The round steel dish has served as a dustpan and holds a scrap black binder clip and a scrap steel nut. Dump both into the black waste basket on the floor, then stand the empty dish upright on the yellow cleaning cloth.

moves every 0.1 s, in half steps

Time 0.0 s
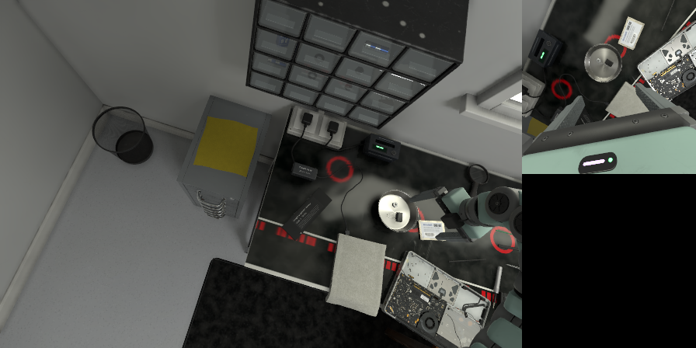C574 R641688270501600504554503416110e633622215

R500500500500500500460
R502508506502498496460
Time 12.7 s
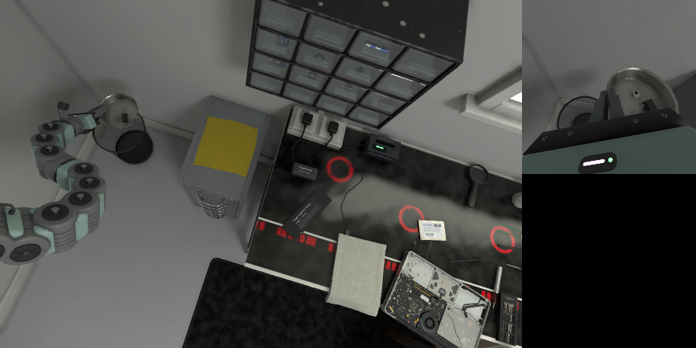C574 R377777386525561575594466496007e399717297

R500544500e500544500
R501540502e500542500
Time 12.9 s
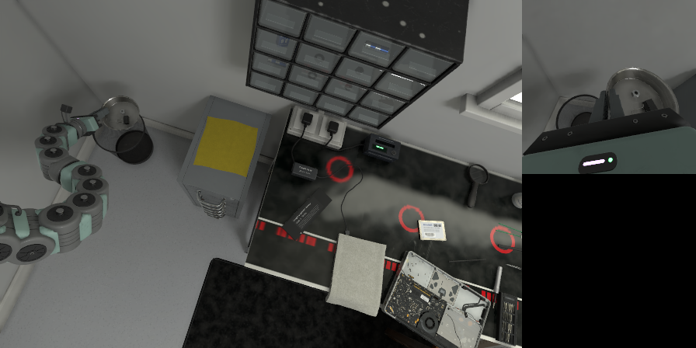C574 R377782386525561575594466496007e399721297

R500532500e500538500
R500524500e502530499
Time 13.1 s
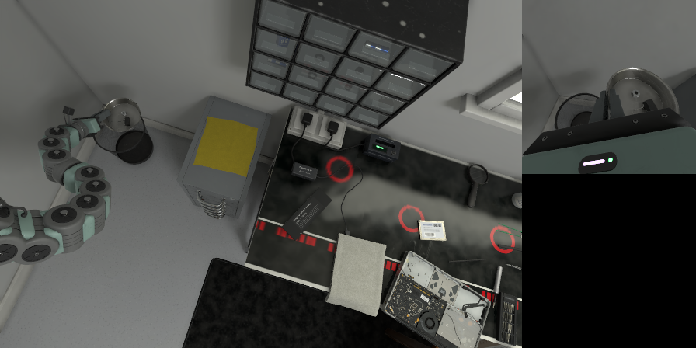C574 R376785386525561575594466496007e399726297

R501518502e500522500
hold
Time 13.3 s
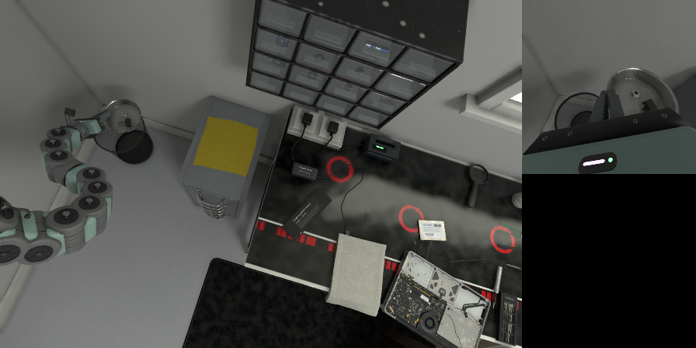C574 R377787386525561575594466496007e400728297

R501502502
hold
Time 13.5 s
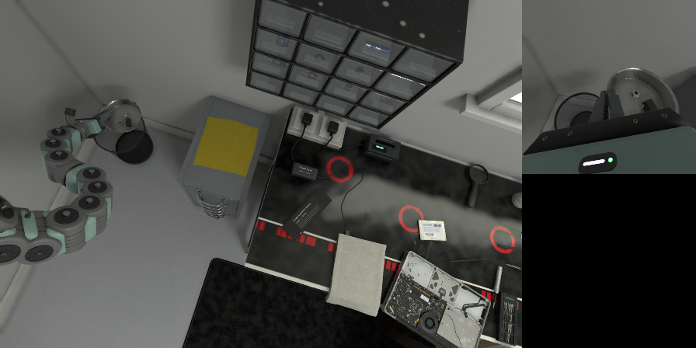C574 R377787386525561575594466496007e399728297

hold
hold
R486508504503496505500
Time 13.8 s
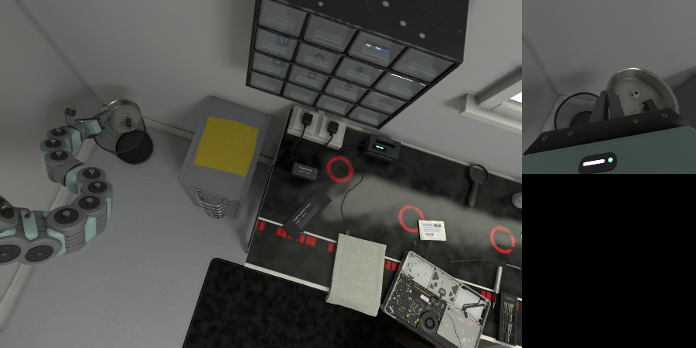C574 R377787386525561575594466496007e399728297

R468520509506492513500
R444534513508488523500
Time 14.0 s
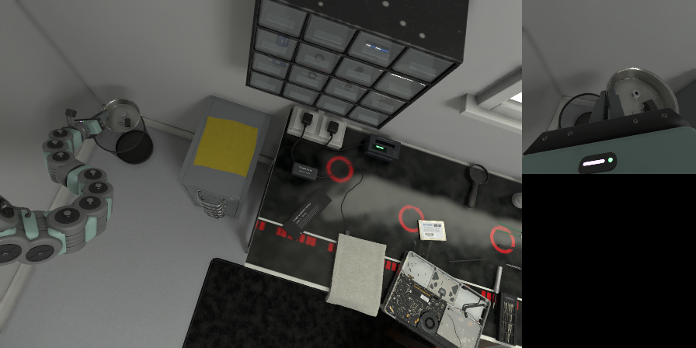C574 R374789387520560577596471498007e400730296

R427544520510486534500
R417556531510492544500
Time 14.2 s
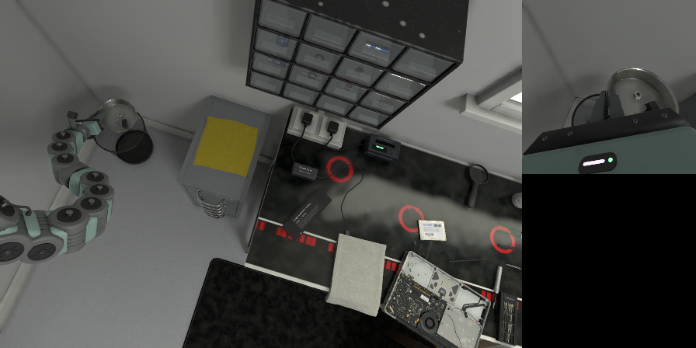C574 R366794390509559580598483502007e399735294

R415562542507500550500e447568489
R425558550505512554500e425568495
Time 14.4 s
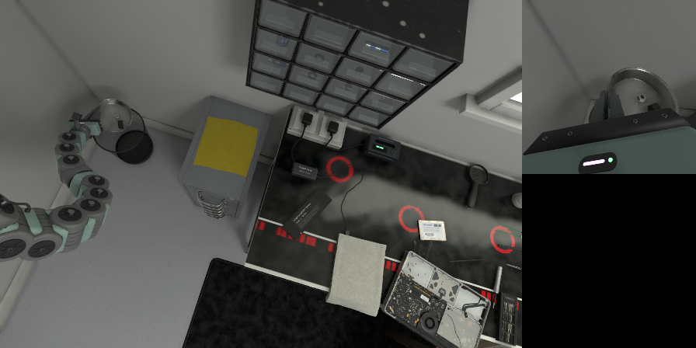C574 R357801394497557582600501503007e394742293

R444548549503524555500e413558500
R467532541500532555500e422540501
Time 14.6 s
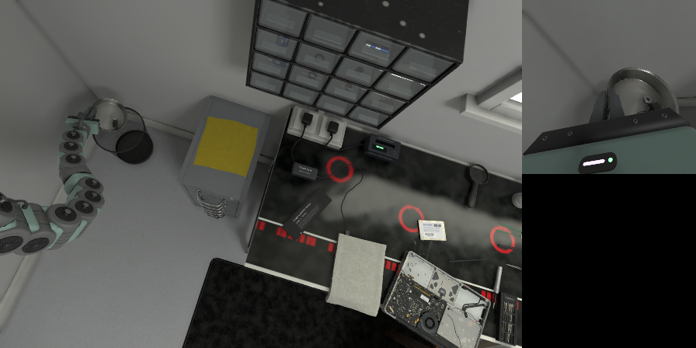C574 R351807400492554583597522495007e385749293

R488516532499534556500e438526500
R506506527499536556500
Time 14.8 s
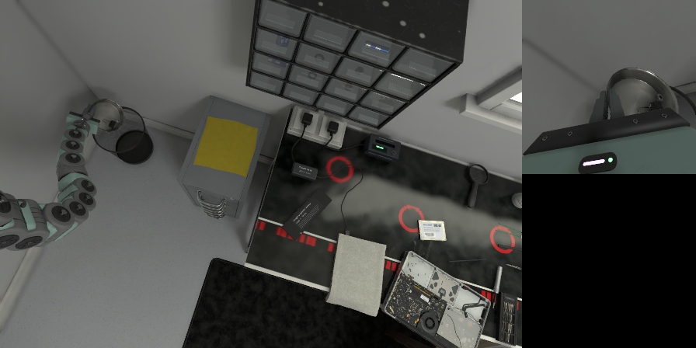C574 R349809404491553584589542484007e378752293

R518504524500536555500
R524504518500536555500
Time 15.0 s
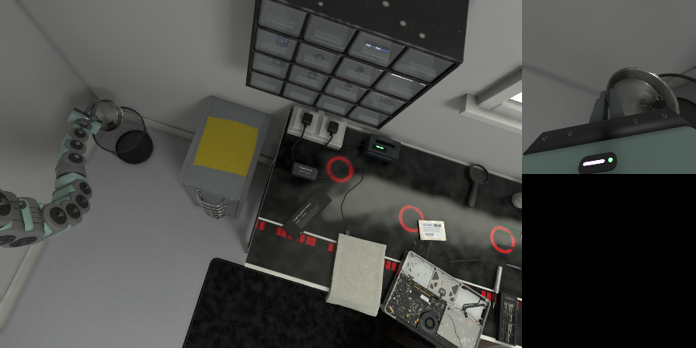C574 R351810406491551586576559473007e373753293

R528506513500536558500
R530506513502534557500
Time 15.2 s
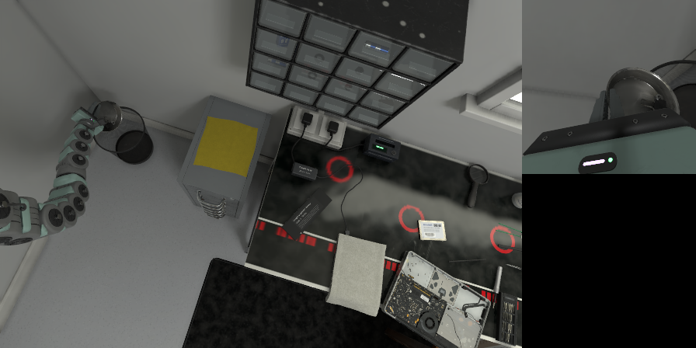C574 R354811408492549587558573464007e371754293

R534508511502534557500
R537514505500534558500
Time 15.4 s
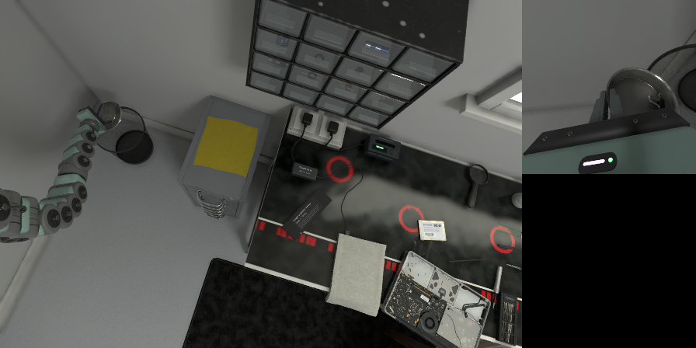C574 R357811409492547588536584459007e370755294

R536518500501532559500
R537522497501530559500
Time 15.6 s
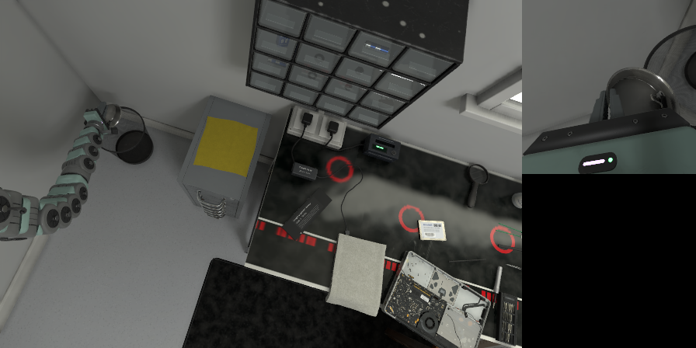C574 R361813409493544589512589457007e370756294

R537526497500530558500
R534530497502530557500
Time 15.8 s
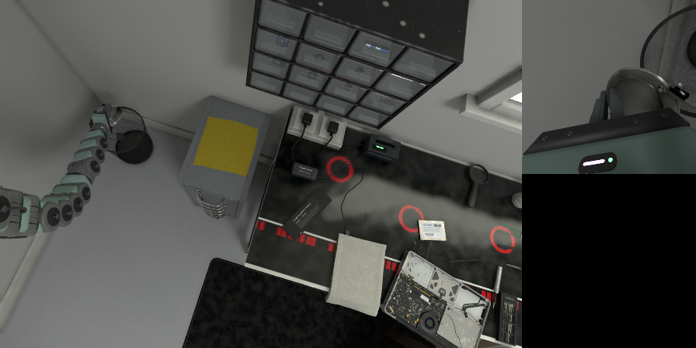C574 R365816409493542590488590457007e372757294

R528532496502528557500
R523530495502524549500
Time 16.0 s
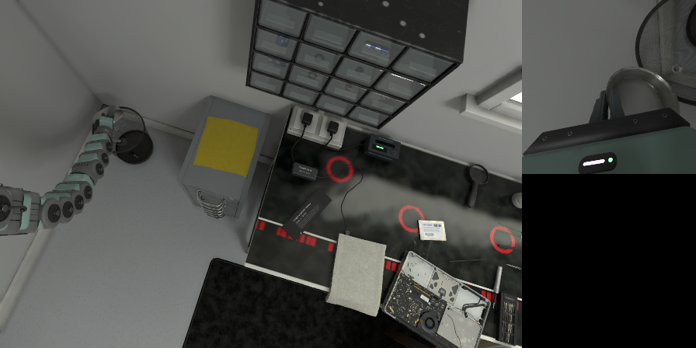C574 R368820409494540592465585461007e373758296

R522528493500518540500
R514520496500514529500
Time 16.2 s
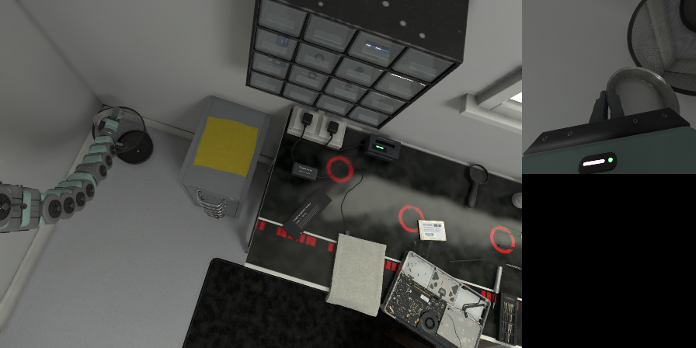C574 R370823408495538592450579464007e374758298

R509512499501510519500
R503504501499504510500
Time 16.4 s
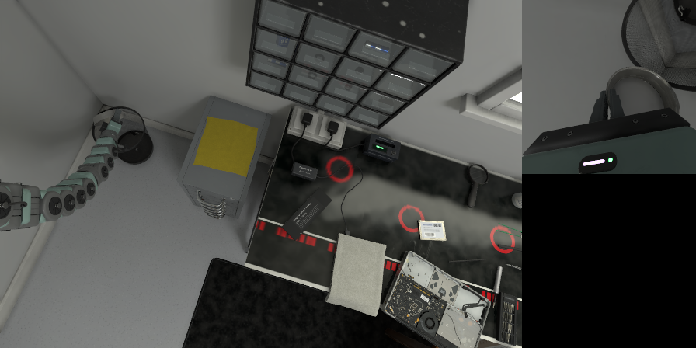C574 R371824407495538592443575466007e374758299

hold
hold
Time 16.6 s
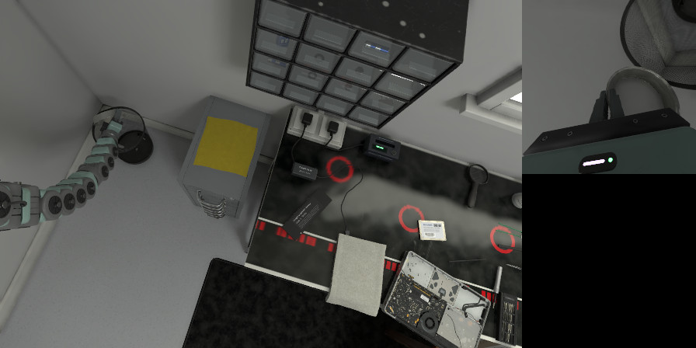C574 R371825407495538592442574466007e374758299

R499500498501500502500
hold
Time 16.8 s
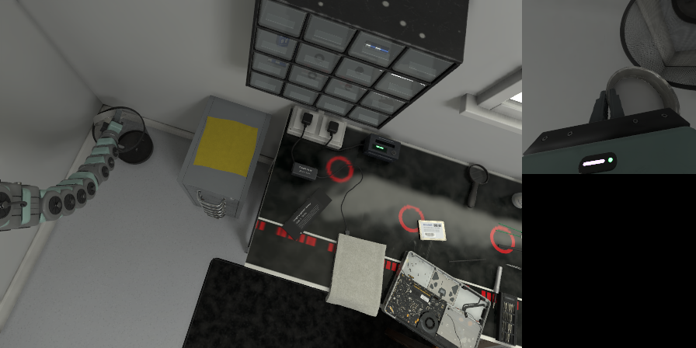C574 R371825407495538592442574466007e374758299

hold
R509486499499500496500
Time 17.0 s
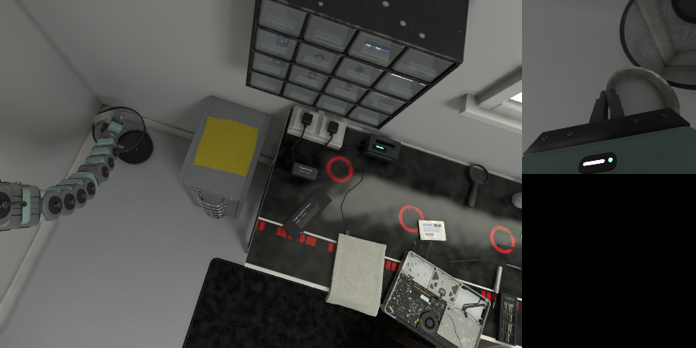C574 R371825407495538592442574466007e374758299

R518470495500500486500
R529450490501500476500
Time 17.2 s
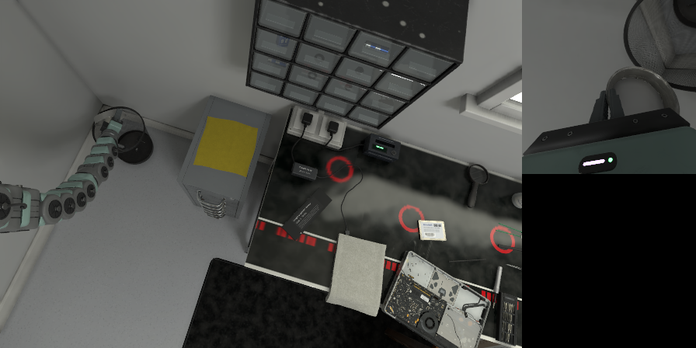C574 R373822407497539592446577466007e375758296

R541436485501502466500
R551418486500502457500
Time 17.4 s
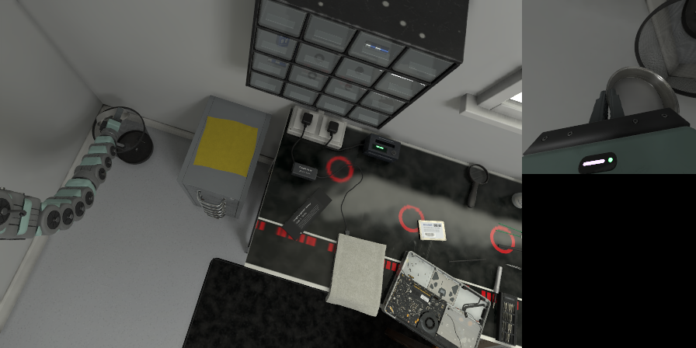C574 R377815405502540591456582465007e374757290

R558406486497500449500
R566398487493500442500
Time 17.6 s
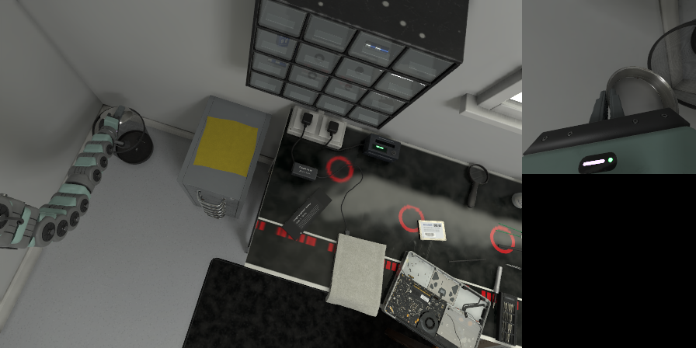C574 R383806403509542591472588462007e371755285

R570398487491500439500
R576398488487502437500e475474495
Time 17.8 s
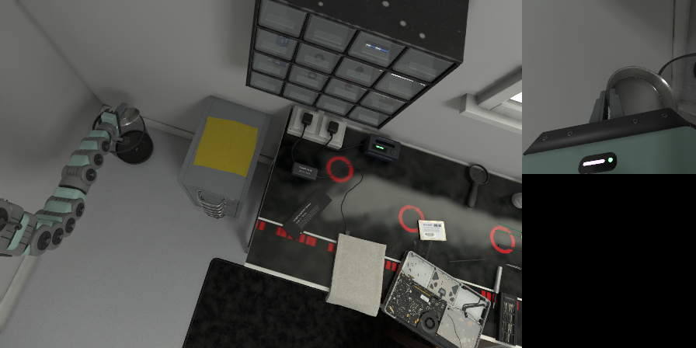C574 R390795401518543589492590458007e370752282

R582402489480502434500e486474504
R584406490476500434500e516474513
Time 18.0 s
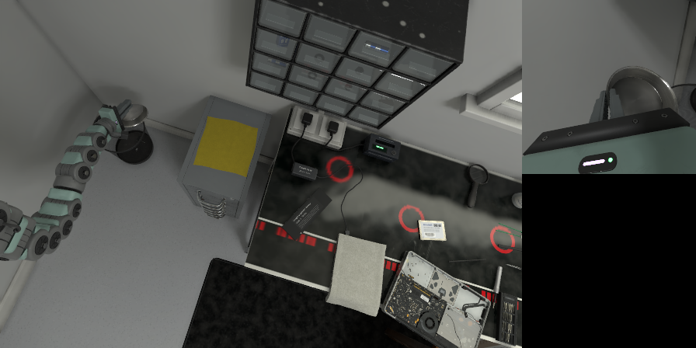C574 R398785399528544585513586451007e370749282

R587406493473498434500
R589412494468498437500
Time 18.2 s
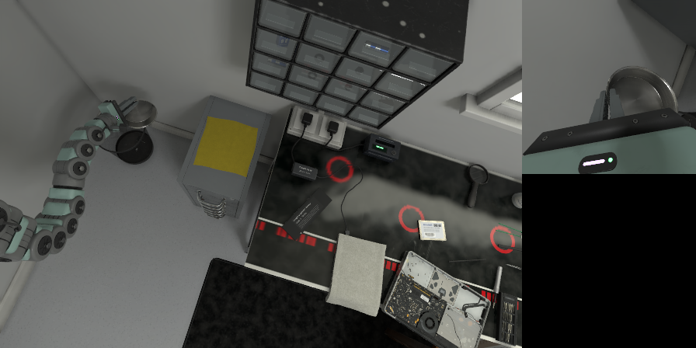C574 R407775398538545581533575443007e375746283

R591418492465500439500e577462540
R597420491462498443500e582454544
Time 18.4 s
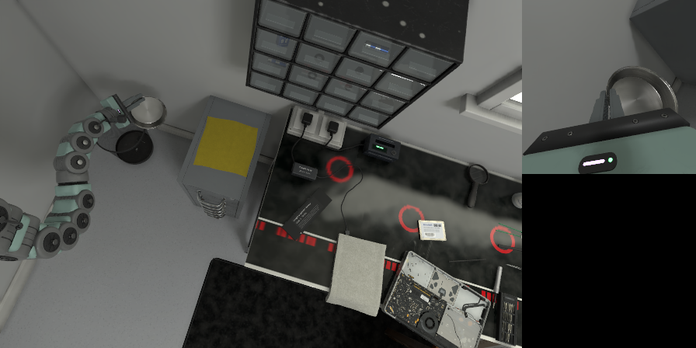C574 R417767396547546575548558434007e384742287

R604430484457498447500e585446545
R610436478454498452500e584440543
